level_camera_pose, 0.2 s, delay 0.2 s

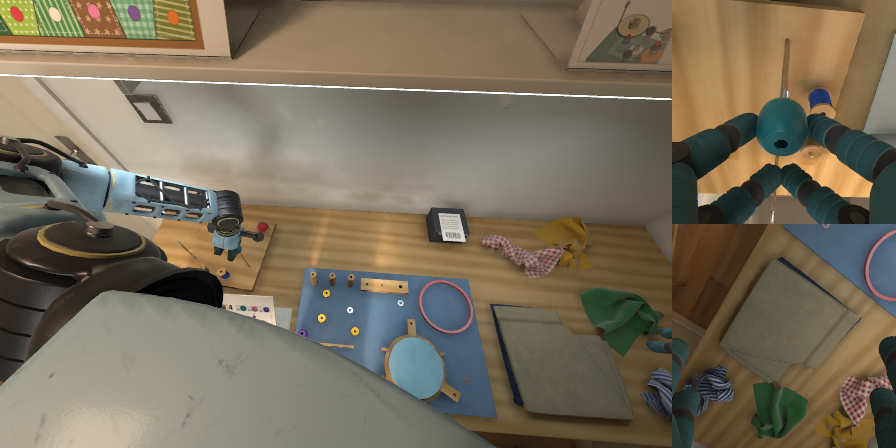R 542 427 5, 0 100 0, -52 0 85, 112, tips 19 -66 131, 19 66 131, -19 66 131, -19 -66 131. L -316 672 349, -32 95 6, -10 3 -99, 24, tips 19 19 131, 19 -21 131, -19 -8 131, -19 5 131. Base. Head 29 57. Camera 840, 0 84 54, 100 0 0
R635607251500600500448500585112t500500500i500500500m500500500r500500500 L421668337468595506490503401024t500500500i500500500m500500500r500500500 B500500500 E500500

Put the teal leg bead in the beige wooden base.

R635607251500600501448499585112 L421670337468595506490503401009t500496499i500507498m500505498r500494498 E500499
